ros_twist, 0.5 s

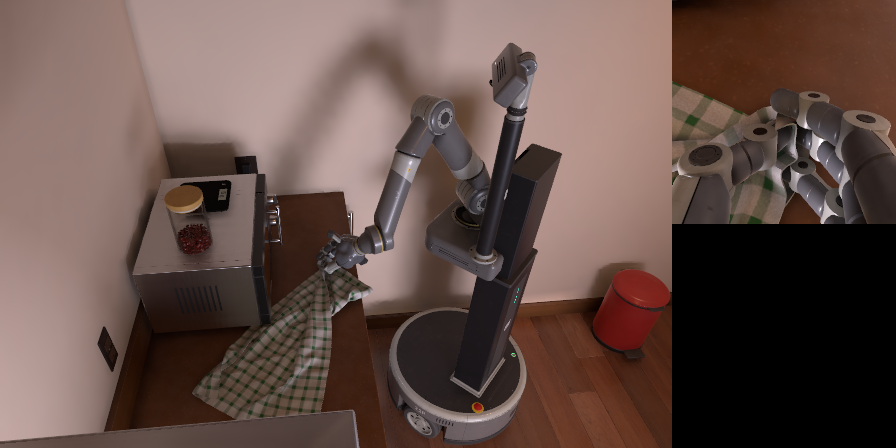R 367 436 954, 70 9 -71, 28 -95 16, 0, tips 0 -5 176, 30 -2 175, 0 15 181, -30 -5 172. Camera -479 1373 2166, 50 -58 -64, -77 -64 -1

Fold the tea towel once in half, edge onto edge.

twist: {linear: {x: 0.069, y: -0.035, z: 0.000}, angular: {x: -0.02, y: -0.02, z: 0.11}}
gripper: {position: 0.000}
thumb: {thumb_x: 0.000, thumb_y: 0.000, thumb_z: 0.000}
index: {index_x: 0.000, index_y: 0.000, index_z: 0.000}
middle: {middle_x: 0.000, middle_y: 0.000, middle_z: 0.000}
ring: {ring_x: 0.000, ring_y: 0.000, ring_z: 0.000}
